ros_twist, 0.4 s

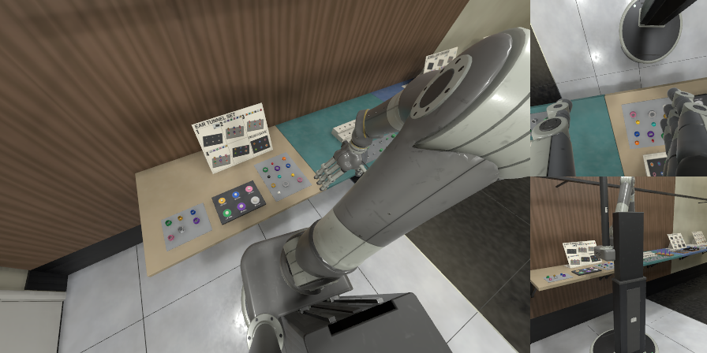R 338 -291 250, 0 -1 -100, 4 100 -1, 152, tips 0 -92 176, 30 90 178, 0 90 178, -30 90 178. Base. Camera 9 136 871, 55 -16 -82, -28 -96 0

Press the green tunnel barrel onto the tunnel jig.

twist: {linear: {x: 0.037, y: 0.218, z: -0.061}, angular: {x: 0.01, y: 0.00, z: -0.08}}
gripper: {position: 0.152}
thumb: {thumb_x: 0.000, thumb_y: 0.000, thumb_z: 0.000}
index: {index_x: 0.000, index_y: 0.000, index_z: 0.000}
middle: {middle_x: 0.000, middle_y: 0.000, middle_z: 0.000}
ring: {ring_x: 0.000, ring_y: 0.000, ring_z: 0.000}
cmd_vel: {linear: {x: 0.000, y: 0.000}, angular: {z: 0.000}}
